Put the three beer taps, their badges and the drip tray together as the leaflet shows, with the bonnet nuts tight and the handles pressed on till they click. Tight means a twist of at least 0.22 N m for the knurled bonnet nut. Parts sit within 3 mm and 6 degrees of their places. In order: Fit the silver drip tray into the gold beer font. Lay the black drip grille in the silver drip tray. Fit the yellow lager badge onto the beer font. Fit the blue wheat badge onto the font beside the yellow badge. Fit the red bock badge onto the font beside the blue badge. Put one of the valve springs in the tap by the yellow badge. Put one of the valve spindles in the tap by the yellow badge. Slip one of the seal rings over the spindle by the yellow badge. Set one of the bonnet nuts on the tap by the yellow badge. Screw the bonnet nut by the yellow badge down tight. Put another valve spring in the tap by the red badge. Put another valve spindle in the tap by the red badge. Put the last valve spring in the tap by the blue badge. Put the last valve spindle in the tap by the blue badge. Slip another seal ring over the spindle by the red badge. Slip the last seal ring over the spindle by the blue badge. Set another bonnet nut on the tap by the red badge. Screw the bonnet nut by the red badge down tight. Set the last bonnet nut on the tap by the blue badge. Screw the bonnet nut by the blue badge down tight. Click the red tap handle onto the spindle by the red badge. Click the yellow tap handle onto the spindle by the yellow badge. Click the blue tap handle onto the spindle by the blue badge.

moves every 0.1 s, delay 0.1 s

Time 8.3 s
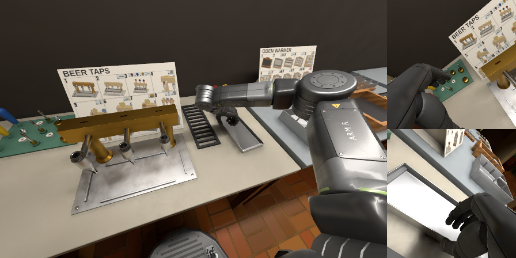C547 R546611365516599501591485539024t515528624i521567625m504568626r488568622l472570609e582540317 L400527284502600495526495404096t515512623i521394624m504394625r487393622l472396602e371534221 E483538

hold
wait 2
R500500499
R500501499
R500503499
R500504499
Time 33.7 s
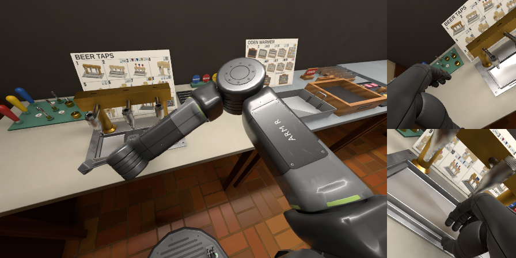C547 R452612323499597526465476591018t514531624i521564626m504563625r487564622l473566610e531536316 L401527284502600495526495404096t515512623i521394624m504394625r487393622l472396602e372533222 E483538

R501492499
R501485498
R502478496500500501500
R504476492
R508475483499499501500
R512476475499497501500
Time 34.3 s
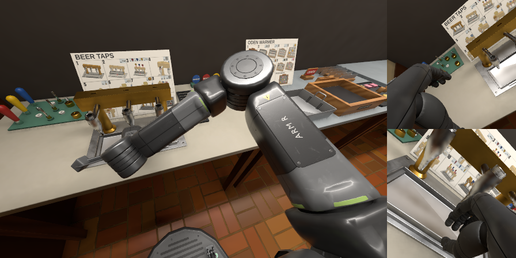C547 R453605322498597526466475591018t514531624i521564626m504564626r487564622l473566610e532532316 L401527284502600495526495404096t515512623i521394624m504394625r487393622l472396602e372533222 E483538

R514474476499496502500
R514472483500496501500
R514470490500496500500
R515468494500495500500
R515467495499494500500
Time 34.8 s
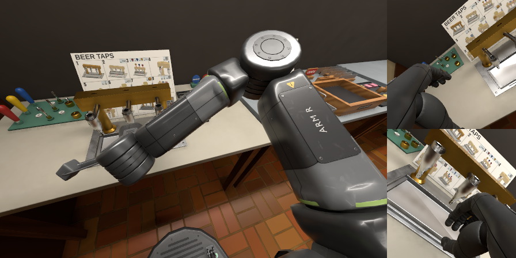C547 R458593313495597525461475589018t514531624i521564626m504564626r488564622l473566610e539523315 L400527284502600495526495404096t515512623i521394624m504394625r487393622l472396602e371533222 E483538

R515467496499494500500
R516466497500494500500
R517466497500494500500
R516467498500494500500
R515470500500495500500
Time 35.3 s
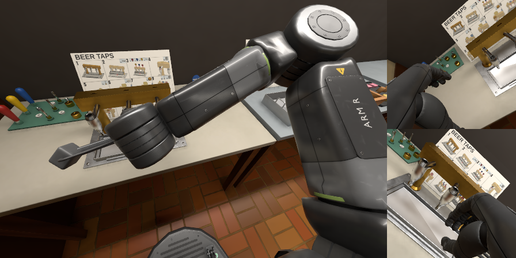C547 R465578311493597524453476585018t514531624i521564626m504564626r487564622l473566610e553515313 L400527284502600495526495404096t515512623i521394624m504394625r487393622l472396602e371533222 E483538

R512476501500496500500
R509483500
R506490500500499500500
hold
hold
